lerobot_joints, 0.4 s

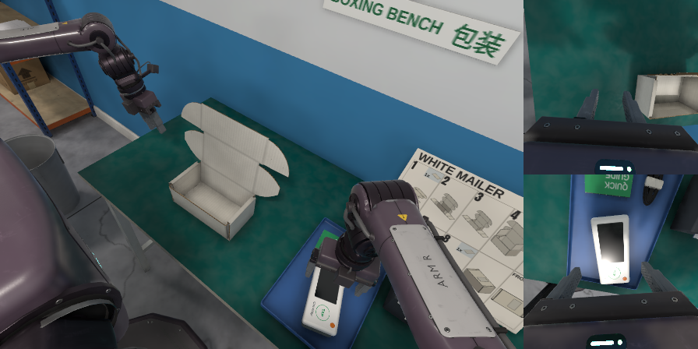R joints 108 57 -118 105 -75 6 -66, 464 -295 129, 0 0 -100, 37 -93 0, 101. L joints 75 79 -73 104 -77 6 -60, 474 362 161, 19 -23 -95, 7 -96 25, 40. Torso joints 714. Base. Camera 137 -300 732, 55 40 -74, 66 -74 9
{"right_j1.pos": 108.5, "right_j2.pos": 57.4, "right_j3.pos": -117.9, "right_j4.pos": 104.6, "right_j5.pos": -75.5, "right_j6.pos": 6.4, "right_j7.pos": -65.9, "right_grip.pos": 92, "left_j1.pos": 75.0, "left_j2.pos": 79.5, "left_j3.pos": -73.0, "left_j4.pos": 103.5, "left_j5.pos": -76.7, "left_j6.pos": 5.7, "left_j7.pos": -60.1, "left_grip.pos": 36, "t1.pos": 713.9, "forward.pos": 0.0, "left.pos": 0.0, "turn_left.pos": 0.0}

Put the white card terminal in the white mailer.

{"right_j1.pos": 107.2, "right_j2.pos": 56.9, "right_j3.pos": -118.1, "right_j4.pos": 103.9, "right_j5.pos": -74.3, "right_j6.pos": 5.7, "right_j7.pos": -66.0, "right_grip.pos": 92, "left_j1.pos": 75.0, "left_j2.pos": 79.4, "left_j3.pos": -73.0, "left_j4.pos": 103.5, "left_j5.pos": -76.8, "left_j6.pos": 5.7, "left_j7.pos": -60.1, "left_grip.pos": 36, "t1.pos": 713.7, "forward.pos": 0.0, "left.pos": 0.1, "turn_left.pos": 0.0}
